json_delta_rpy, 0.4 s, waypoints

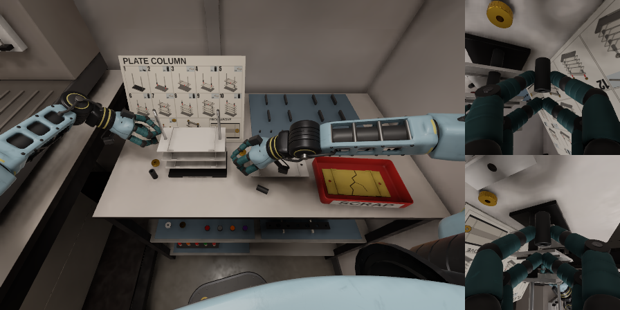R 451 -118 99, 43 55 -72, -79 61 -1, 12, tips 19 -14 130, 19 15 131, -19 6 128, -19 -7 128. L 621 131 95, 10 -69 -72, 99 14 1, 12, tips 18 14 131, 19 -14 131, -19 -6 128, -19 6 128. Base. Camera 127 -18 576, 58 -14 -80, -24 -97 0

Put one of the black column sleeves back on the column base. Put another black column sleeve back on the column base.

{"right": {"position": {"x": 5.7, "y": 5.9, "z": 184.6}, "rotation": {"roll": 0.4, "pitch": 0.0, "yaw": 0.4}, "grip": 0.00, "thumb": {"thumb_x": 0.0, "thumb_y": 9.2, "thumb_z": -3.7}, "index": {"index_x": 0.0, "index_y": -15.2, "index_z": -5.6}, "middle": {"middle_x": 0.0, "middle_y": -5.7, "middle_z": -2.5}, "ring": {"ring_x": 0.0, "ring_y": 5.8, "ring_z": -2.7}}, "left": {"position": {"x": -51.6, "y": -4.2, "z": 177.6}, "rotation": {"roll": -0.2, "pitch": 0.1, "yaw": -0.2}, "grip": 0.00, "thumb": {"thumb_x": 0.0, "thumb_y": -9.7, "thumb_z": -3.7}, "index": {"index_x": 0.0, "index_y": 15.1, "index_z": -6.0}, "middle": {"middle_x": 0.0, "middle_y": 5.6, "middle_z": -2.6}, "ring": {"ring_x": 0.0, "ring_y": -6.3, "ring_z": -2.9}}}
